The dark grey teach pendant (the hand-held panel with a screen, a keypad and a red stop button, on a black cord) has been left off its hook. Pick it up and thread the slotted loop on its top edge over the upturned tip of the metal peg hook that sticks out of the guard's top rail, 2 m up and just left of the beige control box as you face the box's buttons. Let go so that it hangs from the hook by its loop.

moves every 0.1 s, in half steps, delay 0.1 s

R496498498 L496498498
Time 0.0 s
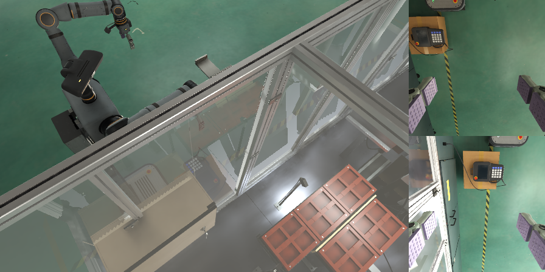C560 R485762420500600500442500581106e425695365 L386763558500600500442500581106e315695520

R496500498 L496500498
R496504498e501506503 L496504498e504506500
R498512499e501514503 L498512499e504514500
R498522499e501522503 L498522499e504522500
R499530497e501532503 L498530499e504532500
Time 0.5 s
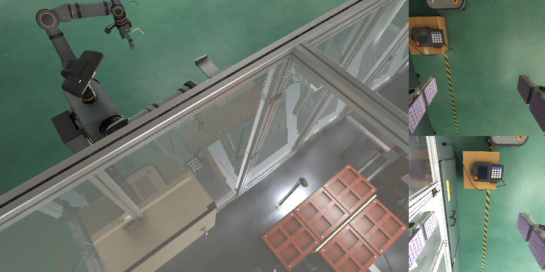C560 R484763420500600501442500581106e425696365 L386764558500600500442500581106e315696520

R499540497e501540503 L498540499e503540499
R498548499e501550503 L496548498e503550499
R496556498e501556503 L496556498e502556501
R496564498e504560500 L496564498e501560503
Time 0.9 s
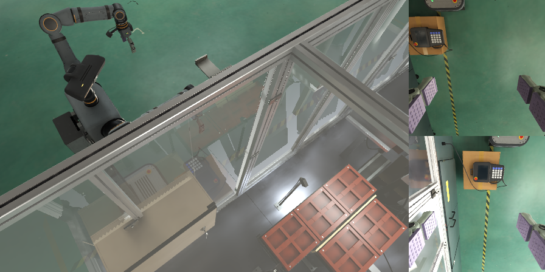C560 R485770420500600500442500581106e425702365 L386770558500600500442500581106e315702520

R496568498e505562498 L496570498e502562505
R498568499e505562498 L498568499e502562505
R498562499e504560502 L499564497e504560502
R498562499e504560502 L499562497e502560501
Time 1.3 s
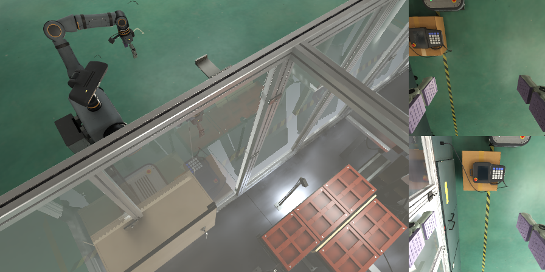C560 R484780420500600501442500581106e426711364 L386781558500600500442500581106e315711521

R497560496e502560501 L497560496e502558501
R497556496e501558503 L496556498e503558499
R497556496e501558503 L496556498e503558499
R498558499e501558503 L498556499e503558499
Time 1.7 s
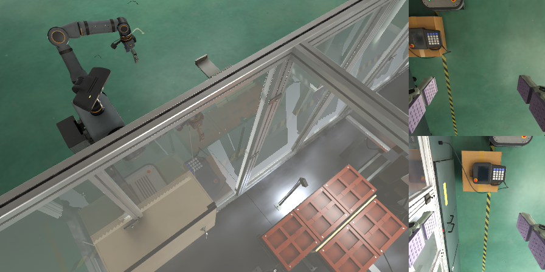C560 R485790420500600500442500581106e426720364 L386790558500600500442500581106e314720521

R498556499e500558504 L498556499e503558499
R498560499e501558503 L498558499e504558500
R498558499e501558503 L498558499e503558499
R496556498e501558503 L496556498e503558499
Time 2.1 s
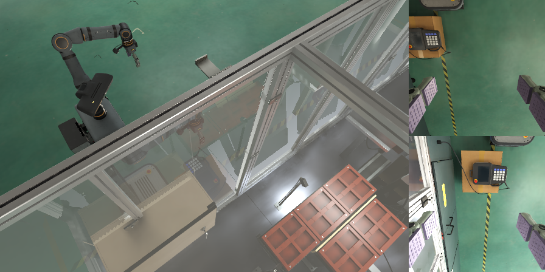C560 R485799420500600500442500581106e426729364 L386799558500600500442500581106e315729521

R496558498e501558503 L496558498e502560501
R496556498e501558503 L496558498e502560501
R498558499e501558503 L498558499e502558501
R498556499e501558503 L498556499e504558500
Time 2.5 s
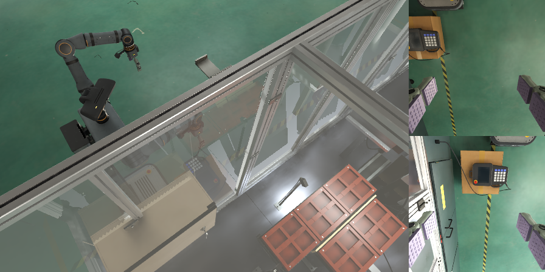C560 R484808420500600500442500581106e426738364 L386808558500600500442500581106e314738521

R498556499e501558503 L498556499e503558499
R499558497e501560503 L498558499e503558499
R499558497e501560503 L498558499e503560499
R499560497e502560501 L498560499e502560501
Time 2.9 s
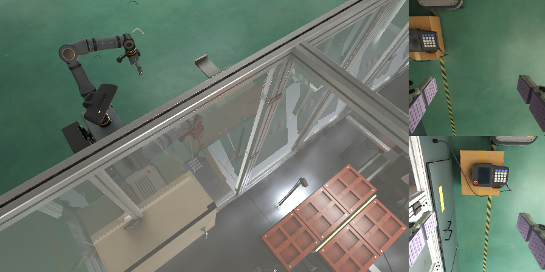C560 R485817420500600500442500581106e426747364 L386817558500600500442500581106e315747521

R496558498e501558503 L498558499e502558501
R496556498e501556503 L498556499e502558501
R498554499e501556503 L496554498e503556499
R498556499e501556503 L496556498e503556499
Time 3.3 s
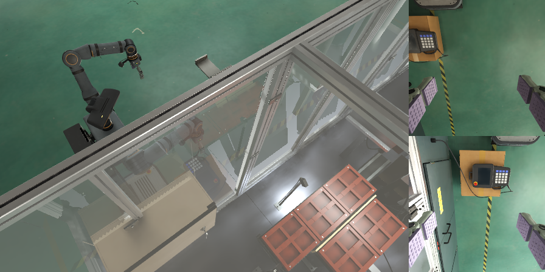C560 R484826420500600500442500581106e426757364 L386826558500600500442500581106e315757521

R498554499e501556503 L496554498e503556499
R498556499e501556503 L498556499e503556499
R498556499e501558503 L498556499e503556499
R498556499e501558503 L498556499e503558499
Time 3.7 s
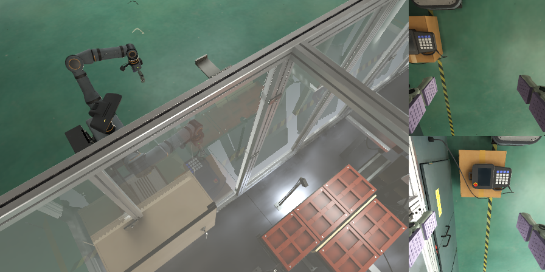C560 R484834420500600500442500581106e426765364 L386835558500600500442500581106e314765521

R498558499e502560501 L499558497e503558499
R496556498e501558503 L499556497e503558499
R496556498e501558503 L498556499e503558499
R496558498e502558501 L498558499e502558501
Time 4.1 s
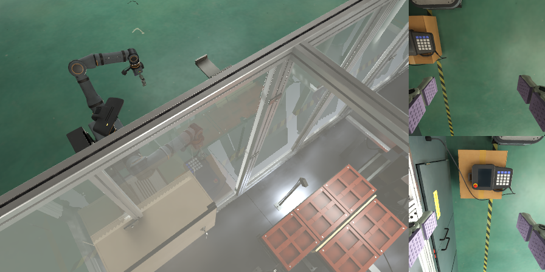C560 R484843420500600500442500581106e426774364 L386844558500600500442500581106e315774521

R498558499e502558501 L498558499e502558501
R498556499e501558503 L498556499e502558501
R499556497e501558503 L498556499e503558499
R499552497e498558504 L498554499e503558499
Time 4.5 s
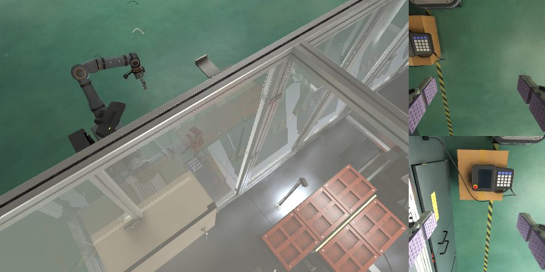C560 R484852420500600501442500581106e426783364 L386853558500600500442500581106e315783521

R499548497e497556505 L496548498e503556495
R498540499e497550507 L496540498e503550495
R498532499e497538505 L498532499e503540495
R498524499e498526504 L498524499e504526497
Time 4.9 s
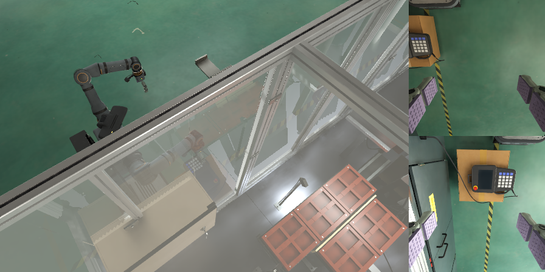C560 R485860420500600500442500581106e425792365 L386860558500600500442500581106e315792520

hold
hold
hold
hold
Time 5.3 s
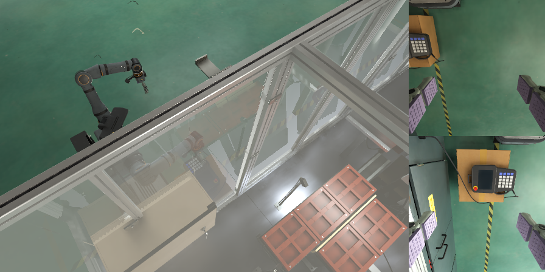C560 R485862420500600500442500581106e425795365 L386863558500600500442500581106e315795520

hold
R503506488501504498500
R509514478502510496500
R522532464503516495500
R533548456502522492500
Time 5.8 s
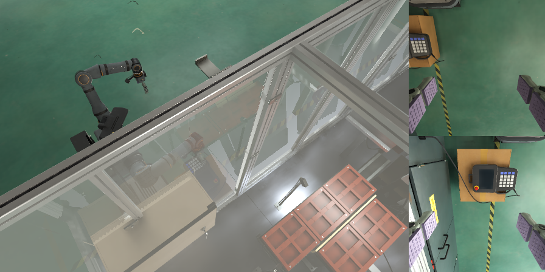C560 R485863418501600501444500583106e426797363 L386863558500600500442500581106e315795520

R543574452503530490500
R550592453503536488500
R550610462505540489500
R545618471505540489500
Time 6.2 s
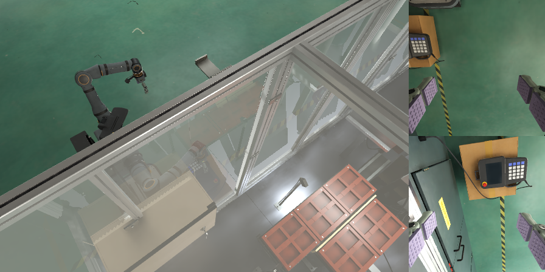C560 R492874411505600503457500590106e434811350 L386863558500600500442500581106e315795520

R538618485505540489500
R530610497505538489500e555712469
R522596506504534491500e540678486
R514584511504530491500e531656504
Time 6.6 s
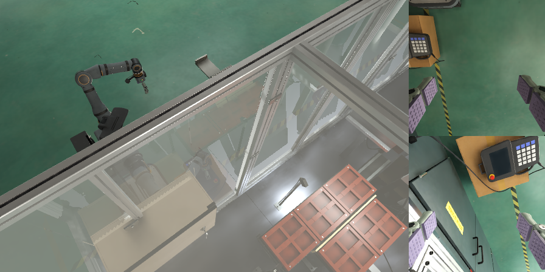C560 R498892409510599505477498597106e445839340 L386863558500600500442500581106e315795520

R509576513503528493500e516598508
R506574512503528495500e505562503
R505574509504530497500e503558504
R505578509504532497500e504602515
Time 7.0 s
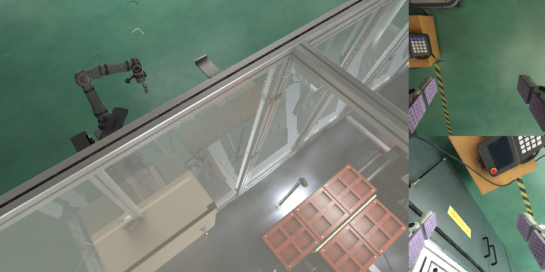C560 R501904411514599505492497600106e449858340 L386863558500600500442500581106e315795520

R506588514504538497500
R506598521504544497500
R504606524503548499500
R501608525502552501500
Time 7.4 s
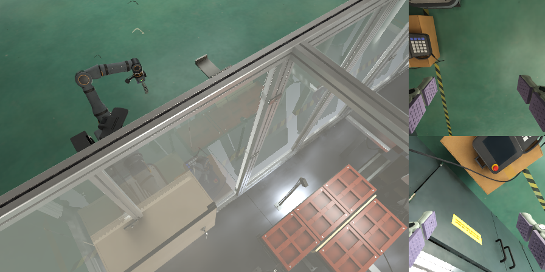C560 R502918413516599504512494599106e449877344 L386863558500600500442500581106e315795520

R499606526501552503500
R498606528499552502500
R497606530498552504500
R498608532496552503500
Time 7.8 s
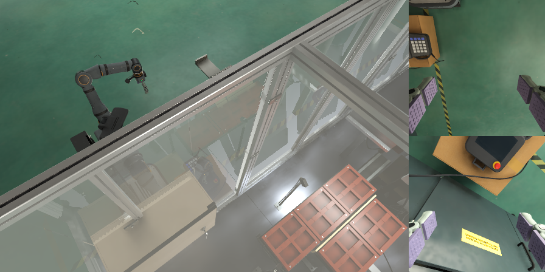C560 R502935417515599501538494592106e445902356 L386863558500600500442500581106e315795520

R495610538495552502500
R492612543493552501500
R488614552490550497500
R485612559487548496500
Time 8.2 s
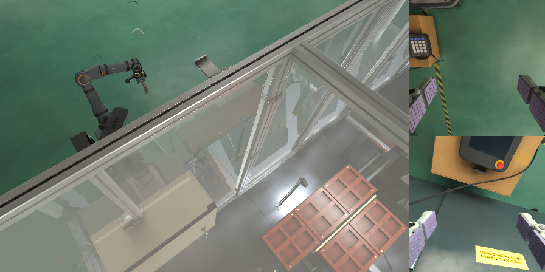C560 R502952423512599494562497578106e437918373 L386863558500600500442500581106e315795520

R483602563486542493500
R484586561486534493500
R484564552488524492500
R486546542490516493500
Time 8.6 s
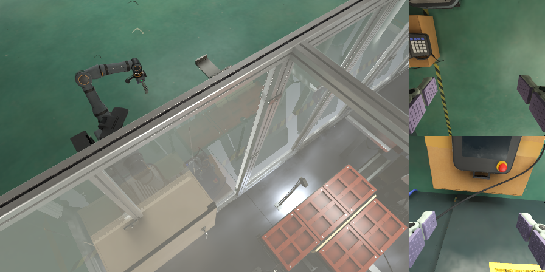C560 R500967432512598485578500563106e429927392 L386863558500600500442500581106e315795520

R491526529
hold
hold
hold
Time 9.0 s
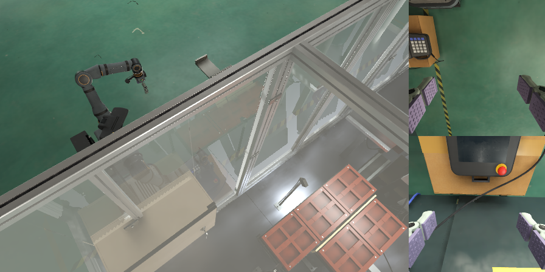C560 R499972437514597480581501559106e425928401 L386863558500600500442500581106e315795520

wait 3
R499498497
hold
hold
R499500497 L499502497
R499508497e500510500 L499510497e502510501
R499522497e500522500 L499522497e502522501
